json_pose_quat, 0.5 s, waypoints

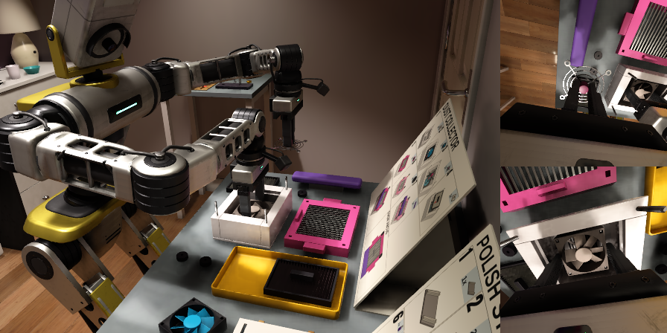R 380 51 845, 0 0 -100, 2 -100 0, 79. L 410 243 943, 0 0 -100, 1 -100 0, 16. Base. Camera 710 -734 1351, -35 83 -43, 93 36 -6
{"right": {"position": [0.380, 0.051, 0.845], "rotation": [0.000, -1.000, -0.010, -0.001], "gripper": 0.079}, "left": {"position": [0.410, 0.243, 0.943], "rotation": [0.001, 1.000, 0.005, -0.001], "gripper": 0.016}, "base": [0.000, 0.000, 0.000]}

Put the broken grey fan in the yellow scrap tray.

{"right": {"position": [0.380, 0.052, 0.858], "rotation": [0.000, -1.000, -0.010, 0.000], "gripper": 0.074}, "left": {"gripper": 0.011}}
